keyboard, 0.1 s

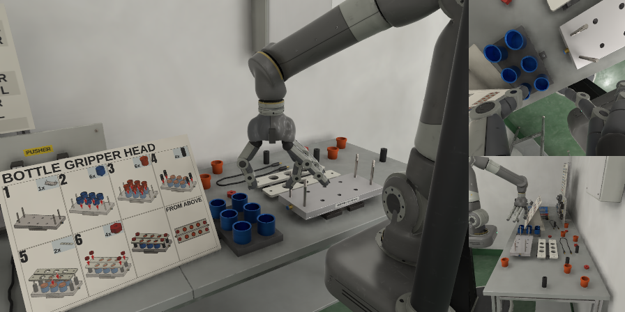R 79 370 789, 0 100 0, 100 0 -6, 70, tips 0 -48 176, 30 125 157, 0 45 178, -30 125 157. Base. Camera 524, -1 36 93, 100 4 0

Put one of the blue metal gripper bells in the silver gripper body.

> a4 f12 s4 e3
